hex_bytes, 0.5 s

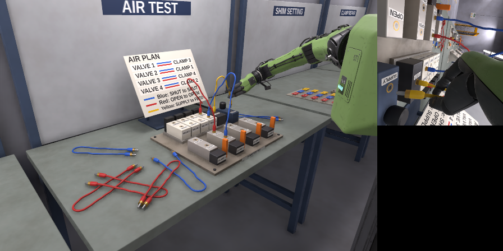R 207 357 1225, -81 52 28, -33 -2 -94, 0, tips 20 38 124, 21 57 126, 6 33 91, -12 68 122. Base. Camera 1361, 0 39 92, 100 0 0

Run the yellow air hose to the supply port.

7F17DD7E27FF7AA8B0FFF800800800800800800800800800800800800800800800
